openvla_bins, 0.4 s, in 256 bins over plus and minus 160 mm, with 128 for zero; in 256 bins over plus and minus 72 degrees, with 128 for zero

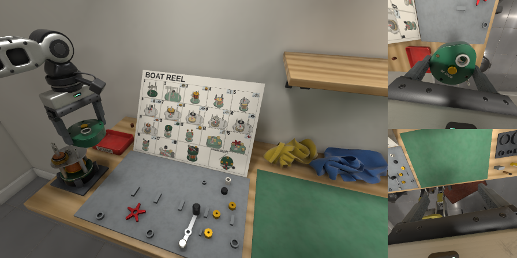R 396 4 198, 0 81 58, 97 13 -18, 110. L -289 1 507, 0 82 58, -48 51 -72, 91. Base. Head 13 36. Camera 482, 0 -81 -58

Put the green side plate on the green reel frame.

128 128 128 128 128 128 255 95 121 123 128 168 156 188 128 128 128 128 128
